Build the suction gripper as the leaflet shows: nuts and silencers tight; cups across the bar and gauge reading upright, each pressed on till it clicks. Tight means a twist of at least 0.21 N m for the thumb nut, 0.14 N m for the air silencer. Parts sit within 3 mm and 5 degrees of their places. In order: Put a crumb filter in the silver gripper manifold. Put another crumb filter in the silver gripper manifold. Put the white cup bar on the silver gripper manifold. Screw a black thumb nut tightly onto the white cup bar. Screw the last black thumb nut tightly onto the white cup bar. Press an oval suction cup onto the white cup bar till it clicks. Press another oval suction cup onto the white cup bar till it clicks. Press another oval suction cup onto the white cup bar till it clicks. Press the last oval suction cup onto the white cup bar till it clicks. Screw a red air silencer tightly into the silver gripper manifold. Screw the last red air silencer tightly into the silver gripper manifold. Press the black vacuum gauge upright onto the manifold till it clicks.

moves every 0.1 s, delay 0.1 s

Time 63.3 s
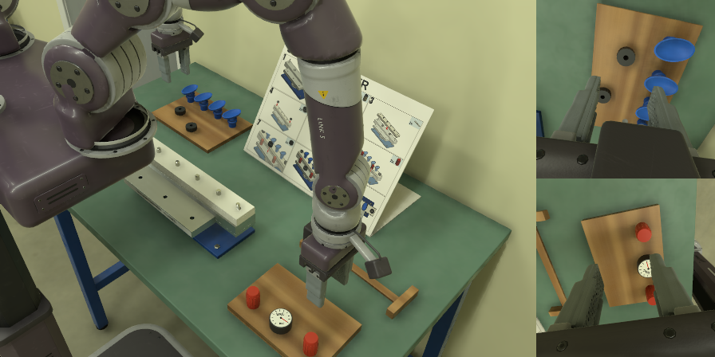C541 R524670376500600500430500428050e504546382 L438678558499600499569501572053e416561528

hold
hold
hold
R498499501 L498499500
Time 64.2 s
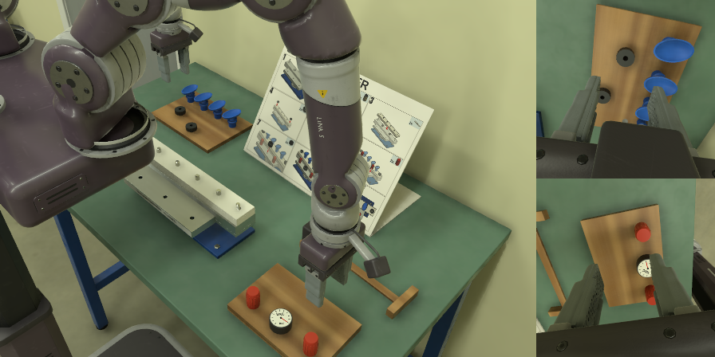C541 R524670376500600500430500428050e504546383 L438677558499600499570501572053e416561528

L499515499
L498524498
Re499500500 L498530498e505525508
L498531498
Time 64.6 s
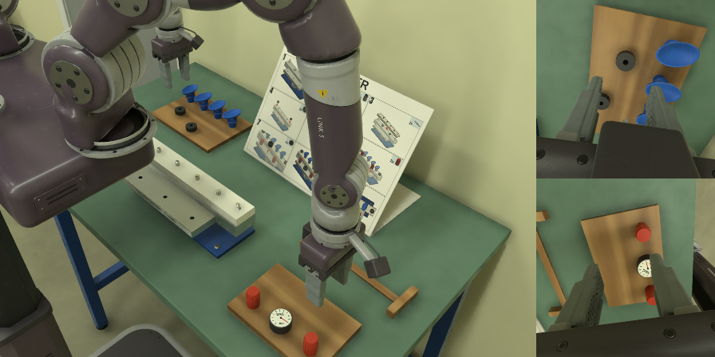C541 R524670376500600500430500428050e504546383 L438684557499600500570500572049e417566529

L498527499
L499520499
L499513500
L499506500
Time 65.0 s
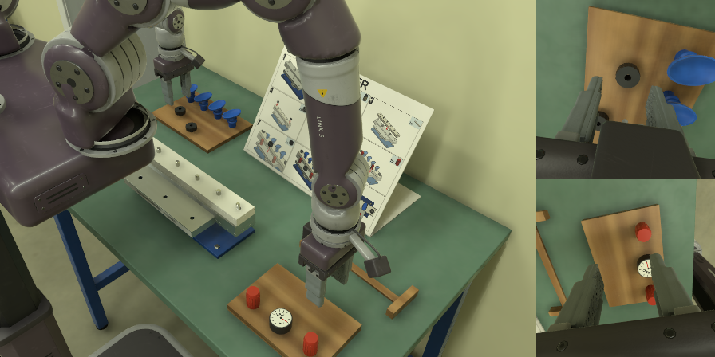C541 R524670377500600500430500428050e504546383 L437696557499600500570501572049e419576531

hold
hold
L500506501500500499494
L500513502
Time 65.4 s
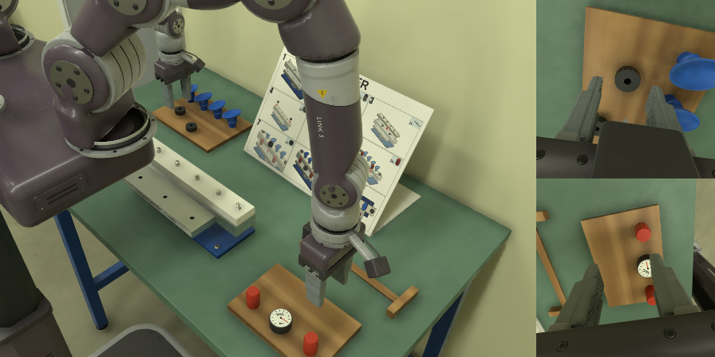C541 R524670377500600500430500428050e504546383 L438697557499600500570500572049e419578531

L500515502
L500513501
L499510500
L498507499
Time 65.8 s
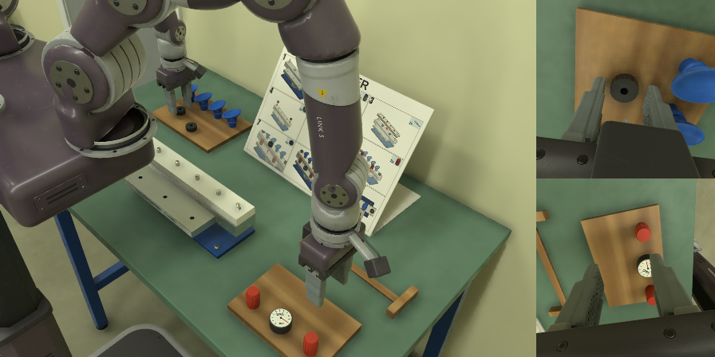C541 R524670377500600500430500428050e504546383 L438703558500600500570500572043e419584531

hold
hold
hold
L499501500500500500494
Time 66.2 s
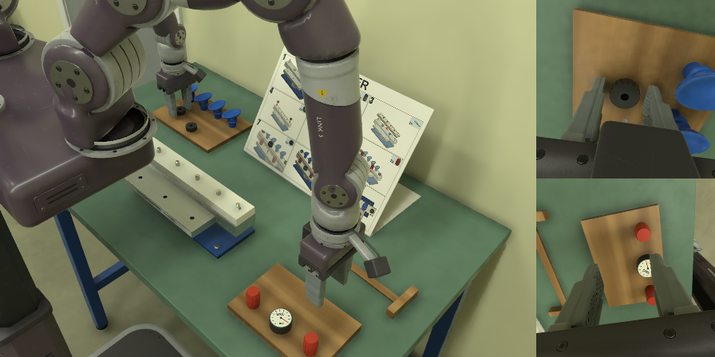C541 R524670377500600500430500428050e504546383 L438705558500600500570500572043e419586531

L499502501
L499501500500500500492
L499500500
L499499500500500500492
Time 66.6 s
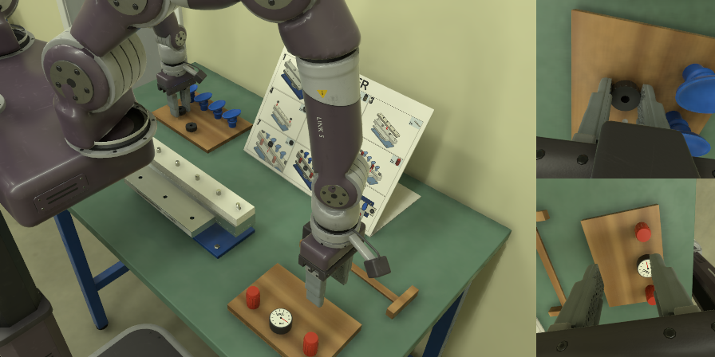C541 R524670377500600500430500428050e504546383 L438706558500600500570500572030e419587531

L499499500
hold
hold
L499499500500500500492
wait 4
L498490500
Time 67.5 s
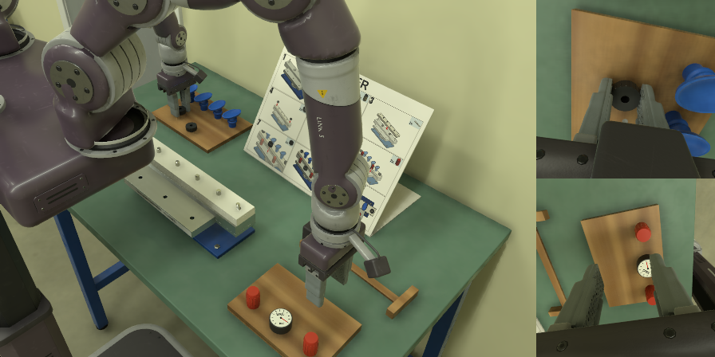C541 R524670377500600500430500428050e504546383 L438706558499600500570500572029e419587531

L498479500
L498469498
L498464493499499500500
L498466485499495500500
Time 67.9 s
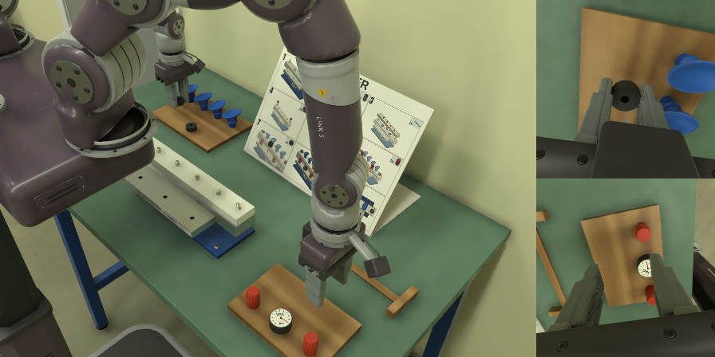C541 R524670377500600500430500428050e504546383 L438696557500600501569500572029e419579531

L497472476499490500500
L496476468499487500500
L494479463499486501500
L495479461499486501500
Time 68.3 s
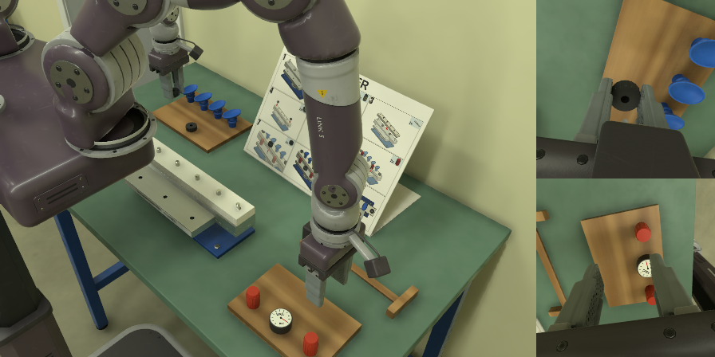C541 R524670377500600500430500428050e504546383 L437684546500600500558500582029e419564526

L497479461499487500500
L497479462499487500500
L495480462499486500500
L494482462499486500500
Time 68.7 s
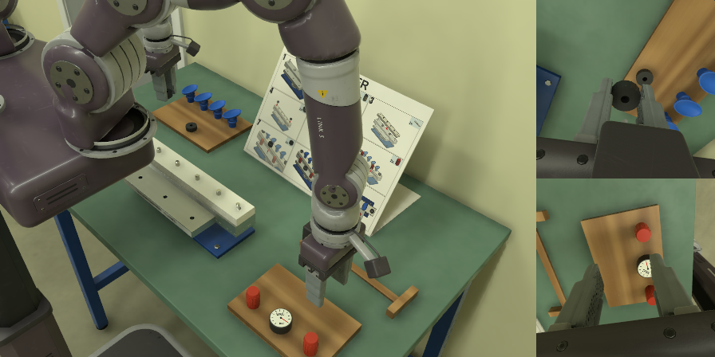C541 R524670376500600500430500428050e504546383 L435675530500600500540500591029e421552517

L494483462499486500500
L492487460499486501500
L491491458499486501500
L490496458500486500500e504494472
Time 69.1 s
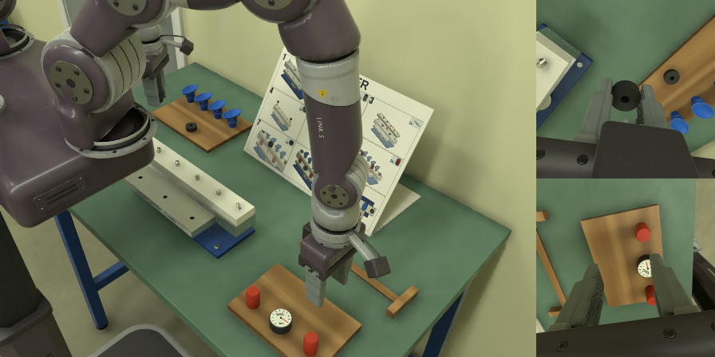C541 R524670376500600500430500428050e504546383 L433669513500600500521500598029e422544507

Re502499499 L489499459500486500500e496498468
L490500463499487500500
L492499467499489500500
L494500475499492500500
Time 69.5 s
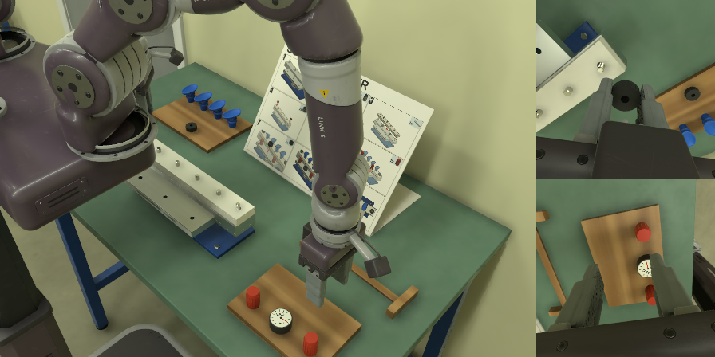C541 R524670376500600500430500428050e504546383 L429669496500600500501500600029e422542494

L496500483499494500500
L498500492
L499499498
hold
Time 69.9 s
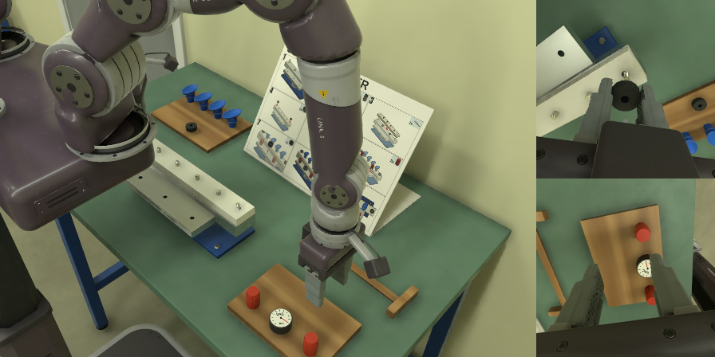C541 R524670376500600500430500428050e504546383 L428669490500600500494500600029e419543487

hold
L499505500
L500510500
L501511501
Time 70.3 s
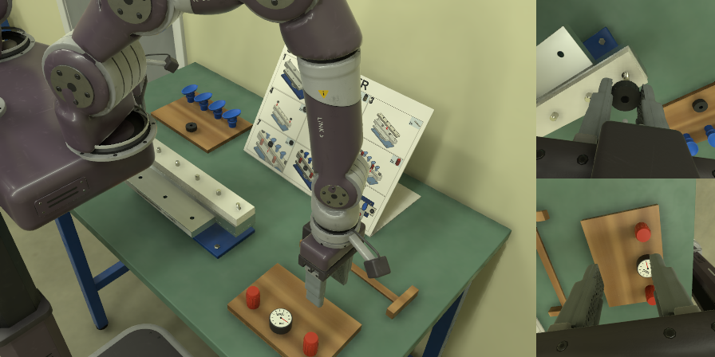C541 R524670376500600500430500428050e504546383 L428671490500600499494501600029e419543487

L500509501
L499507500
L500504500
hold
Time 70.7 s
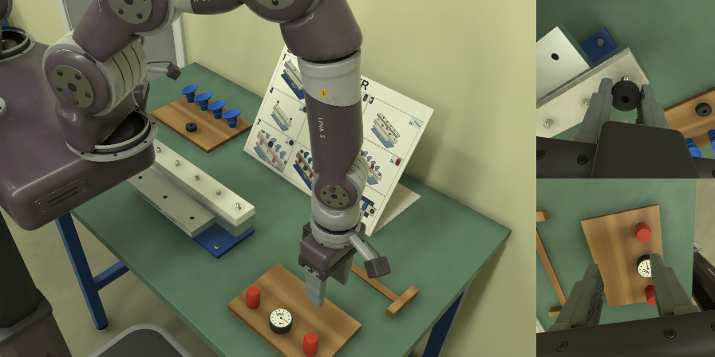C541 R524670376500600500430500428050e504546383 L428675490500600499494501600029e419548487

hold
hold
L498501501
L498502501
L498502501
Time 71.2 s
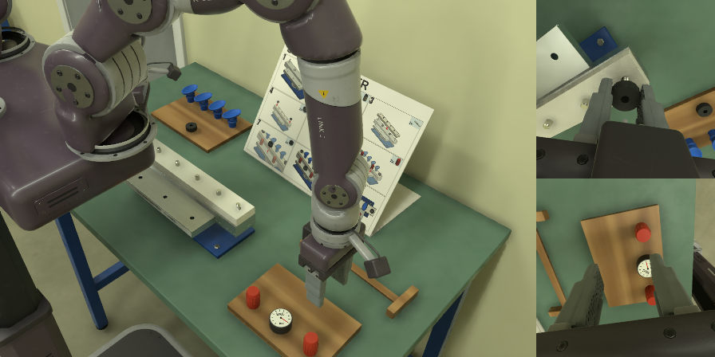C541 R524670376500600500430500428050e504546383 L428675490500600500494500600029e419548487

L498502500
L499503500
L499503501
hold
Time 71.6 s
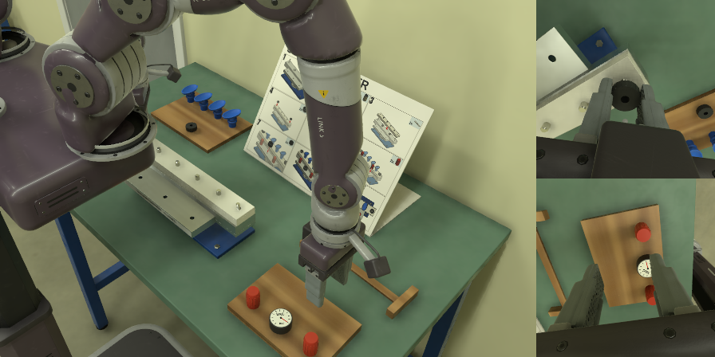C541 R524670376500600500430500428050e504546383 L428676490500600500494500600029e419550487

hold
hold
L499500500
L499501500
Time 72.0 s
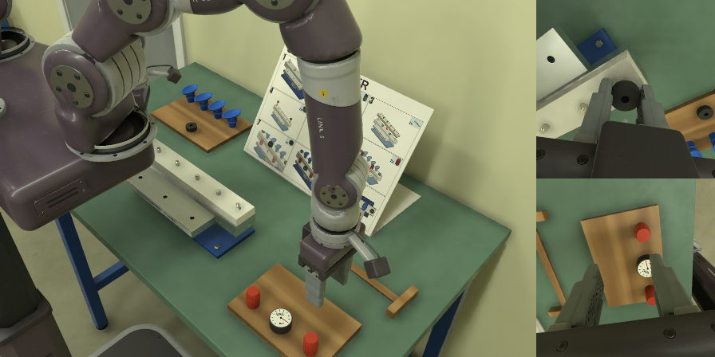C541 R524670376500600500430500428050e504546383 L428677490500600499494501600029e419550487

L498502500
L498503501
hold
hold
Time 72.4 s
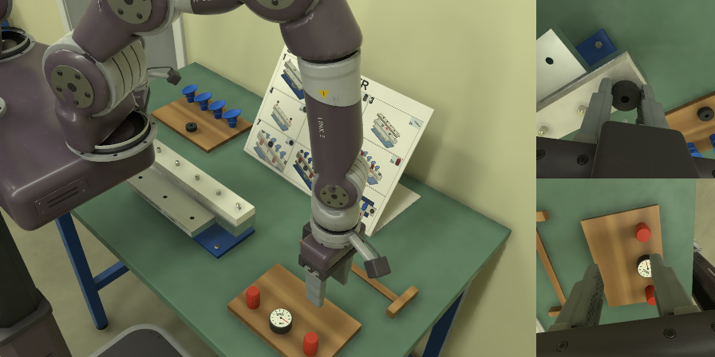C541 R524670376500600500430500428050e504546383 L428678490500600499494501600029e419551487

hold
hold
L499501500
L499502500
L499502500
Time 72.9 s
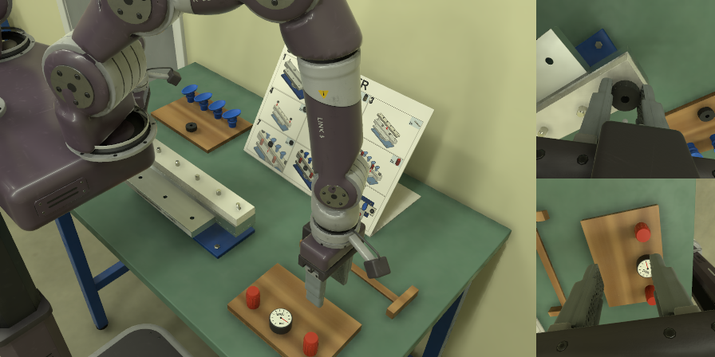C541 R524670376500600500430500428050e504546383 L428678490500600500494500600029e419552487

L499502501
hold
hold
L499502501500513500505
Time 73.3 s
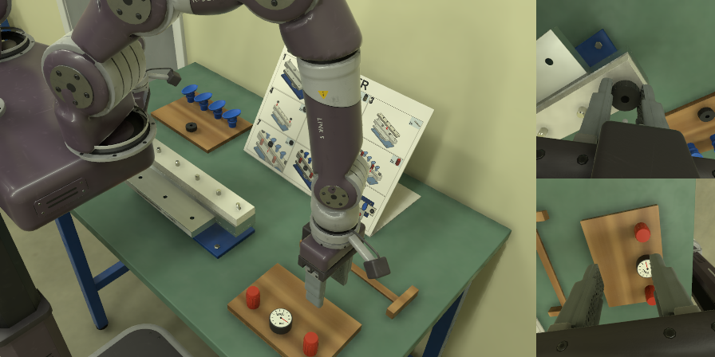C541 R524670376500600500430500428050e504546383 L428678490500600500494500600029e419552487

L499502501500527500500
L499502500500539500500
L499503500500547500500
L499502500500551500500
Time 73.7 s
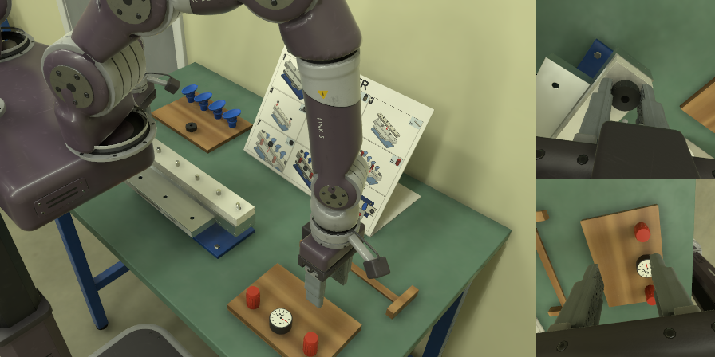C541 R524670376500600500430500428050e504546383 L428678490500600500538500593029e420552487

L499502500500552500500
L499502500500553500500
L499502501500552500500
L499502501500552500500e502502501
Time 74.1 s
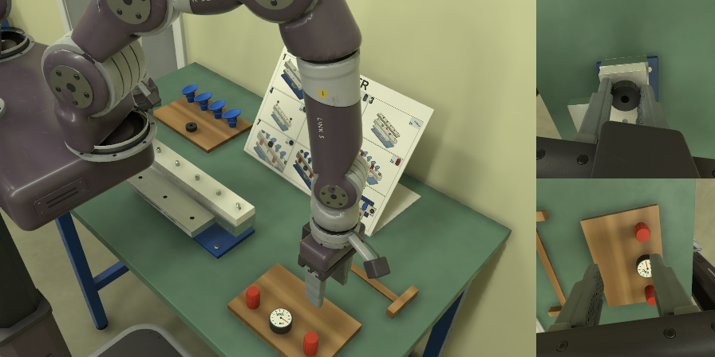C541 R524670376500600500430500428050e504546383 L428678490500600500595500531029e419552487

L499502500500552500500e500502500
L499502500500552500500e501502500
L498502500500553500500e501502500
L498502500500553500500e501502500
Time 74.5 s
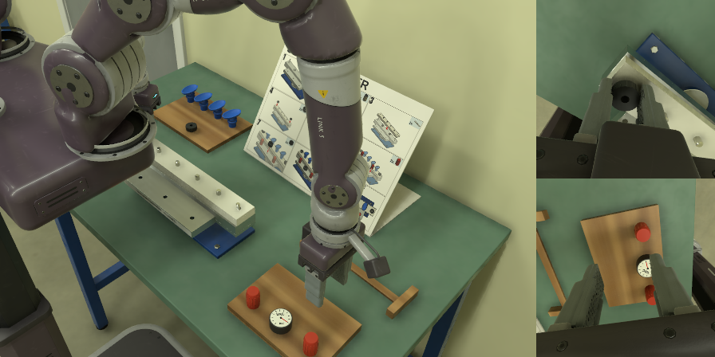C541 R524670376500600500430500428050e504546383 L428678490500600500593500464029e419552487

L499502501500551500500e501502501
L498502500500543500500e501502500
L498502500500533500500e501502500
L498502500500519500500e501502500
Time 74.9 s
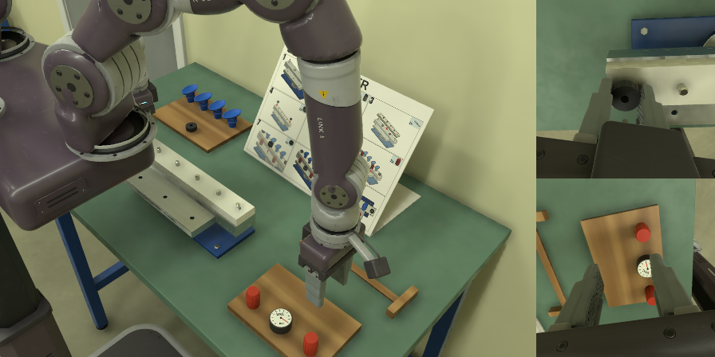C541 R524670376500600500430500428050e504546383 L428678490500600500549500413029e419552487

L498501500500507500500e526500509
Le527500511
Re499500501
L499503501501501500505e522502508
